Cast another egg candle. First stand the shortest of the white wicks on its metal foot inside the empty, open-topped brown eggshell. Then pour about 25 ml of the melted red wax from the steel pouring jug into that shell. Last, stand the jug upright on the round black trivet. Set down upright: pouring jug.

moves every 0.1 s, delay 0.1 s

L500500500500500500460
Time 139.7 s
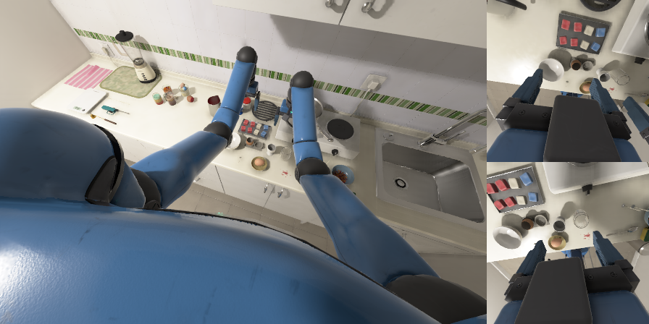C563 R552654375500600500594500467094e554617298 L504649403500600500594500467094e479614331

R497498499501499500500 L500503499501500500460
R492496498504498499500 L500508498502500499460
R484493496508496499500 L499517496504500498500
R476488494511493498500 L498526494507500497500
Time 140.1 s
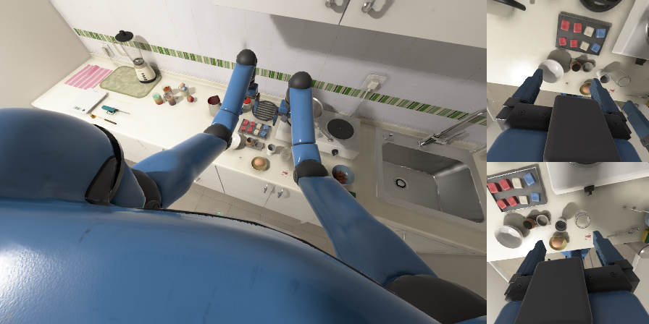C563 R549653374501600504595501469094e552618296 L504652403501600502594500467094e478616330

R473481494515491497500 L498536493510500497500
R472474495518489497500 L498542492512500496460
R476466496519489497500 L498543489512500496460
R482459498519489497500 L498542488512499496500
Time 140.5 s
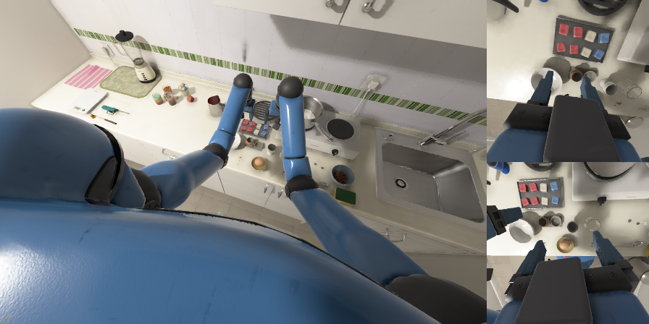C563 R538643372502596529599502484094e547627288 L503669400506598517594500467049e475629319

R488458500518490497500 L497537483512500496500
R492462501516492498500 L495530476512500496500
R494470501512494498500 L493522469513500496500
R496480501508496499500 L492515462513500496500
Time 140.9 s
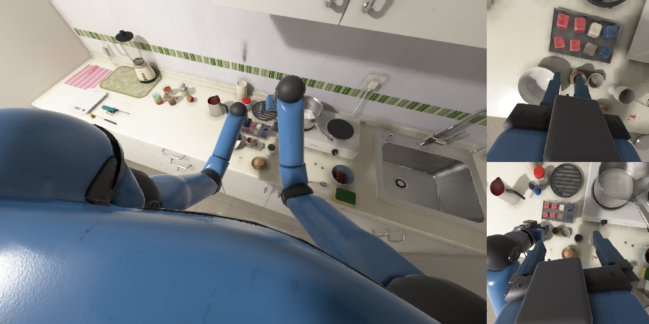C563 R532626372500585553600501498094e544630284 L501684391512593535595500467030e468642300

R498489500504498500500 L491510458512500495500
L490509457512500495500
R500498500 L490510457512500496500
L491510457512499496500
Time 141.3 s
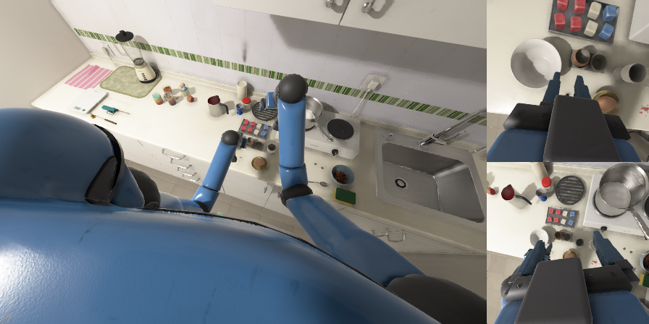C563 R532622372499582557600500501094e544630284 L497689373518584552595500467030e458651273

R500500500 L492509460511499496500
L492508465510500497500
L494505473507500497500
L497504482505500498500
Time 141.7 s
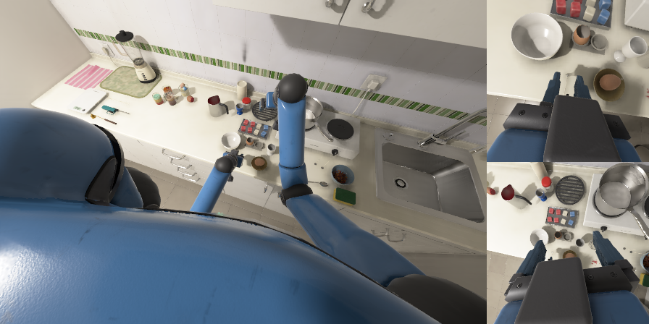C563 R532621372499582557600500501094e544630284 L494693356521573564595500468030e448651248

L498503492
L500501497
hold
L500501500
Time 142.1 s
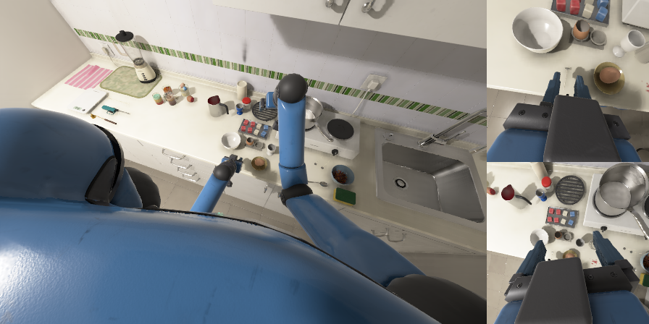C563 R532622372499582557600500501094e543630284 L493693352522571567595500468030e444650242

hold
hold
hold
hold
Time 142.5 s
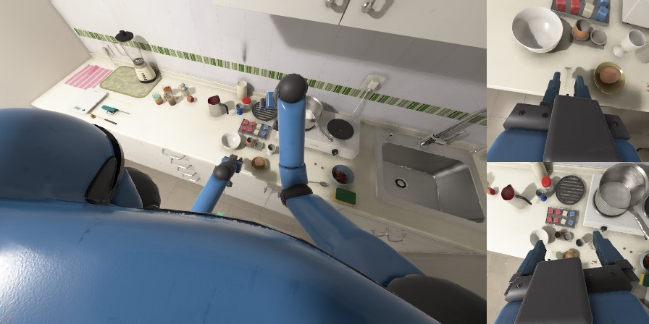C563 R532622372499582557600500501094e544630284 L493693352522571567595500468030e444650242

L500502500
L500506500
L500512500
L500516499
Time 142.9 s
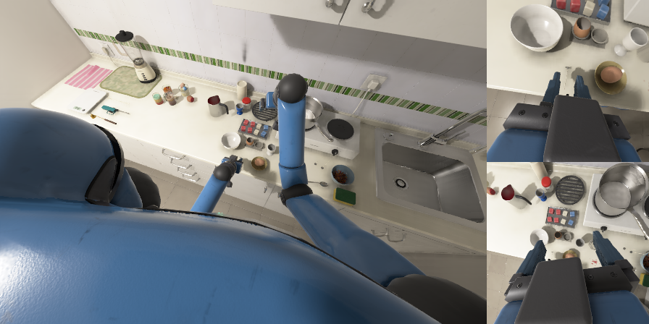C563 R532622372499582557600500501094e543630284 L493696352522571567595500468030e444650242

L500518499
L500518499501501499500
L500515499
L500512499500500500500
